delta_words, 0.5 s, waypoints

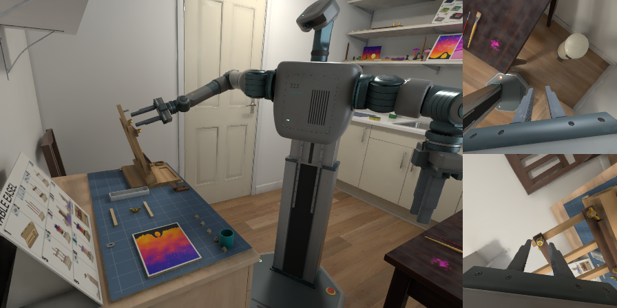R -458 249 1249, -82 28 -50, 51 75 -42, 46. L 475 306 547, 0 100 0, -27 0 -96, 30. Base. Camera 1324, 2 31 95, 100 -5 0

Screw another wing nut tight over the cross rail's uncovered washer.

R away 1 tipaway 62 ccw 21 tipleft 38 L near 1 tipaway 0 B500500500
